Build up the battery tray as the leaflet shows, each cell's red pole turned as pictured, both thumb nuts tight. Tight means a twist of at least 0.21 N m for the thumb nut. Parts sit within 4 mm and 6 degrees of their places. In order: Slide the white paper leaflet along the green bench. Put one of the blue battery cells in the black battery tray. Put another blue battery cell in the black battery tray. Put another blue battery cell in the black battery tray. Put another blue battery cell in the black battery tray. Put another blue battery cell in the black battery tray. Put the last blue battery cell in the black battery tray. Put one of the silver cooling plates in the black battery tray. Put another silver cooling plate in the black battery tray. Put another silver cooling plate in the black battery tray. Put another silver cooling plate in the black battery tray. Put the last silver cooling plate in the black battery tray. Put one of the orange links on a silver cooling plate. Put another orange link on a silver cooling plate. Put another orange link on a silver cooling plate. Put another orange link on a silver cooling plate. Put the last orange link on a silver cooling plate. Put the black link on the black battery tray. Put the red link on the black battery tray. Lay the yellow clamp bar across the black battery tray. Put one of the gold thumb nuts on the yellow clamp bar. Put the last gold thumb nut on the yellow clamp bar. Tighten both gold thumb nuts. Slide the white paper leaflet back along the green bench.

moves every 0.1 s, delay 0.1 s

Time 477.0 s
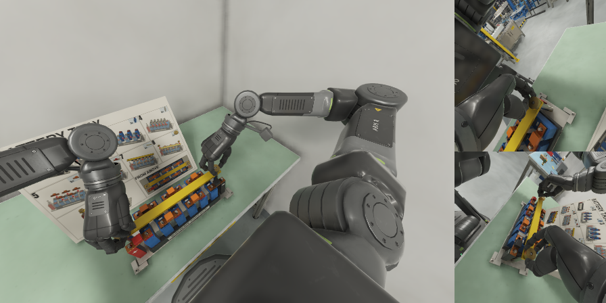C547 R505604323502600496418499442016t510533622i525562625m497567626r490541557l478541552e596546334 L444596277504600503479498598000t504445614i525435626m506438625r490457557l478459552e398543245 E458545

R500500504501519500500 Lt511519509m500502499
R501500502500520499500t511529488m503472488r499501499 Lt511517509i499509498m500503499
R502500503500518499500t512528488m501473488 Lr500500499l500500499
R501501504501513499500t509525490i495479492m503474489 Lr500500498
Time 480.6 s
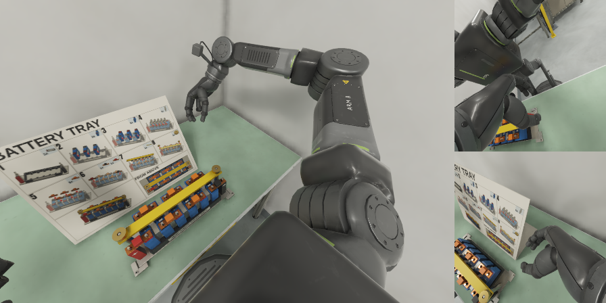C548 R482581360494575434420536548036t515521624i523572626m506572625r490540566l478539559e573533344 L423570247500600504421497562050t515486624i524421625m506420625r490460566l479461559e385528196 E458545

R483498515490517500500
R483500513491516501500
R483503510491515501500
R484505506492514501500
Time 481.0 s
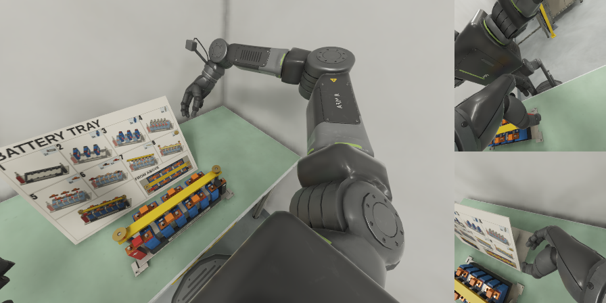C548 R473581367477564427433543560036t515521624i523572626m506572625r490540566l478539559e567533346 L423570247500600504421497562050t515486624i524421625m506420625r490460566l479461559e385528196 E458545

R487508498495510501500
R490510491498506501500
R494507491
R498503495
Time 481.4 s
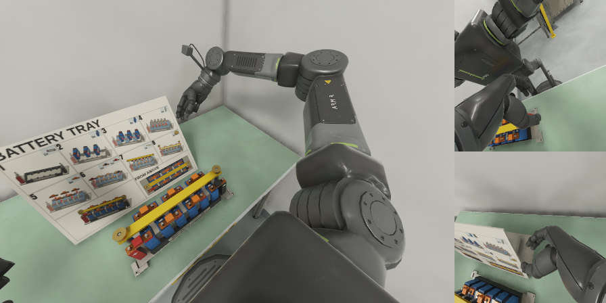C548 R467584366467559426440547565036t515521624i523572626m506572625r490540566l478539559e565534347 L423570247500600504421497562050t515486624i524421625m506420625r490460566l479461559e385528196 E458545

R500500498500500500500
hold
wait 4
R500498498
hold
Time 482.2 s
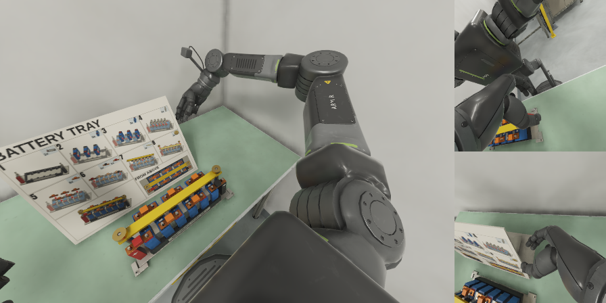C548 R466585366467559426440547565036t515521624i523572626m506572625r490540566l478539559e565535347 L423570247500600504421497562050t515486624i524421625m506420625r490460566l479461559e385528196 E458545

hold
hold
R499503490
R497508481e504499499
R496512478e503498499
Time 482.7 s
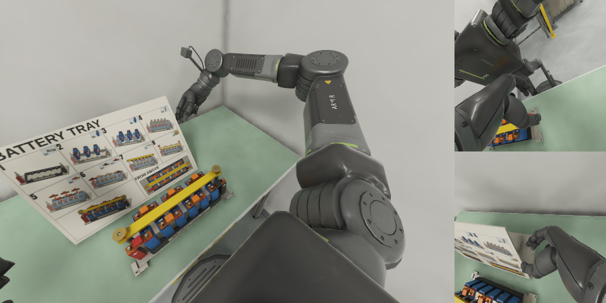C548 R466585364467559427440547565036t515521624i523572626m506572625r490540566l478539559e565535346 L423570247500600504421497562050t515486624i524421625m506420625r490460566l479461559e385528196 E458545

R495513480
R495513482
R495511485
R497506490
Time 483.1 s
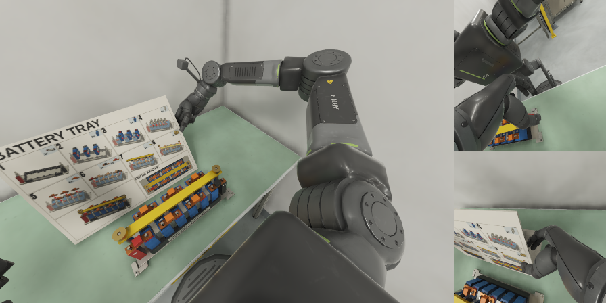C548 R464591356467559427440547565036t515521624i523572626m506572625r490540566l478539559e567534346 L423570247500600504421497562050t515486624i524421625m506420625r490460566l479461559e385528196 E458545

R499502494
R500500498
hold
R500499499t500503500i500496500m500497500
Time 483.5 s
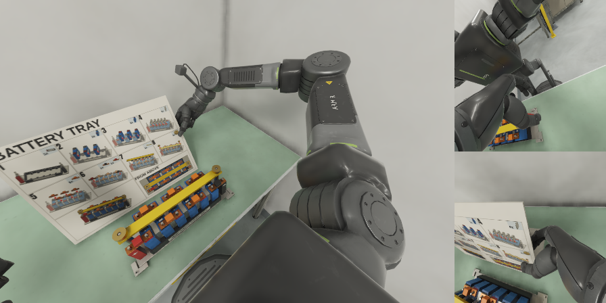C548 R463593354466559427440547565036t515521624i523572626m506572625r490540566l478539559e567535346 L423570247500600504421497562050t515486624i524421625m506420625r490460566l479461559e385528196 E458545

Rt500505500i500494500m500495500
Rt500505500i500494500m500495500
Rt500505500i500494500m500495500
Rt500504500i500494500m500495500
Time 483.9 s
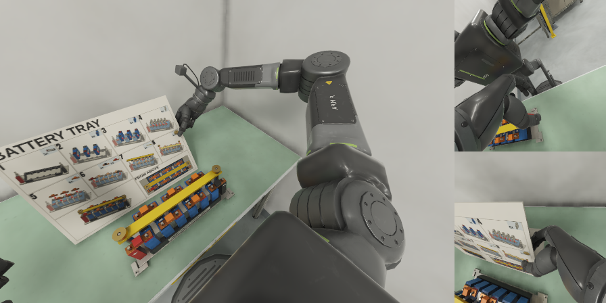C548 R463593354467559427440547565026t515526624i523566626m506567625r490540566l478539559e567535346 L423570247500600504421497562050t515486624i524421625m506420625r490460566l479461559e385528196 E458545

Rt500504500i500494500m500495500
Rt500504500i500494500m500495500
Rt500504500i500494500m500495500
Rt499504500i500494500m500495500
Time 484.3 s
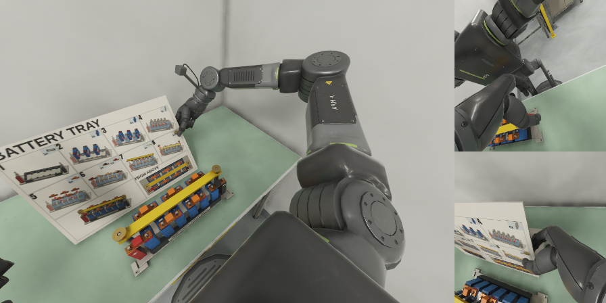C548 R463593354467559426440547565015t516530624i523559626m506561625r490540566l478539559e567535346 L423570247500600504421497562050t515486624i524421625m506420625r490460566l479461559e385528196 E458545

Rt499504500i500493500m500495500
Rt500505500i500494499m500495500
Rt500505500i500498499m500495500
Rt500505500m500495500
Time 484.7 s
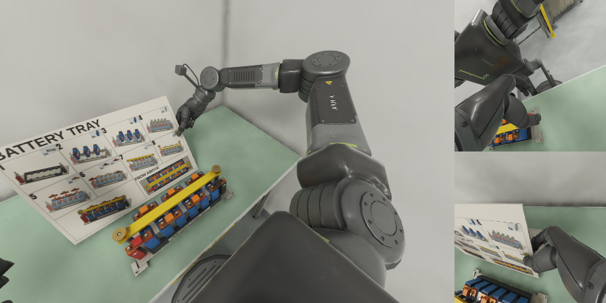C548 R463593354467559427440547565003t515535624i524552626m506555626r490540566l478539559e567535346 L423570247500600504421497562050t515486624i524421625m506420625r490460566l479461559e385528196 E458545

Rt500503499i500497499m500499499
Rt501510496i499493498m500497497r500500498l501500499
Rt502517493i497489496m499493495r500500497l501500497
Rt502519493i497489496m499492496
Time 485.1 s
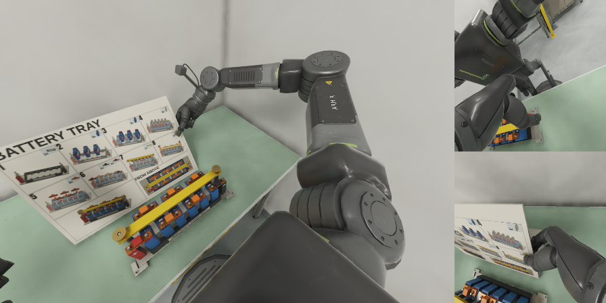C548 R463593354467559426440547565000t515538624i524552626m506552624r490540565l479539559e566535346 L423570247500600504421497562050t515486624i524421625m506420625r490460566l479461559e385528196 E458545

Rt502518493r500500497
Rr500500497l501500498
Rl501501498
Rr500500497l500500498
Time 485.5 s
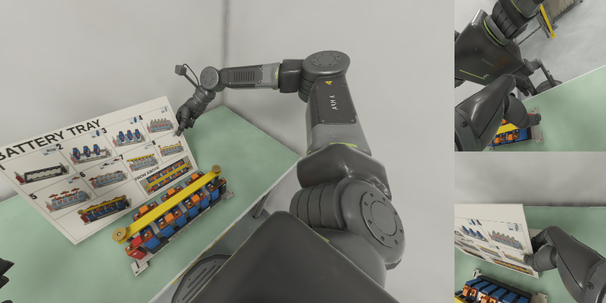C548 R463593354466559427440547565000t515538624i524551626m506551624r490540561l479539555e566535346 L423570247500600504421497562050t515486624i524421625m506420625r490460566l479461559e385528196 E458545

Rl500500498
R502498501i496489495r500501497l500500498
R505498504
R511497509
R516497513m500494497r500501499l500501499
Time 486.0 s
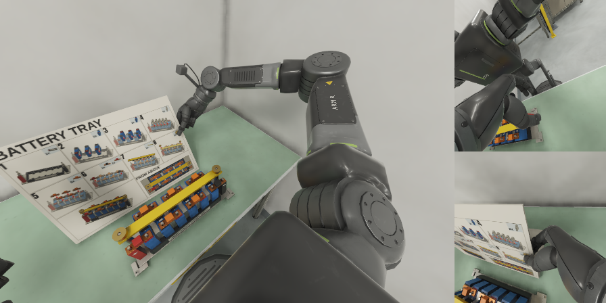C548 R464593354467559427440547565000t515538624i523551625m506551624r490541558l479540553e567535346 L423570247500600504421497562050t515486624i524421625m506420625r490460566l479461559e385528196 E458545

R519497516
R520498517
R520498517r499501499l500501499e508503498
R521497517e509501497
